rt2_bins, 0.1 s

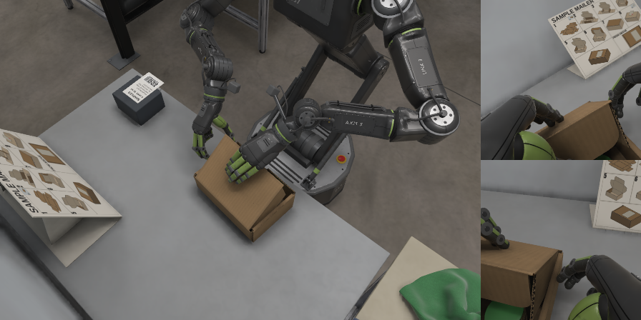R 530 68 866, 1 51 -86, 99 -12 -6, 72, tips 19 3 125, 24 90 125, 6 90 125, -10 40 66, -21 39 59. L 533 173 911, 19 -28 -94, -97 11 -23, 55, tips 16 -24 127, 21 -93 128, 4 -95 126, -12 -109 119, -28 -102 103. Base. Camera 903 573 1801, -35 -39 -85, -72 70 -2

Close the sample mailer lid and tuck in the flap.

0 128 128 128 128 128 128 62 127 128 128 128 128 128 128 128 128 128 128 128 128 128 128 128 128 128 128 127 128 208 129 123 124 128 134 125 128 135 127 128 128 128 128 128 128 128 128 128
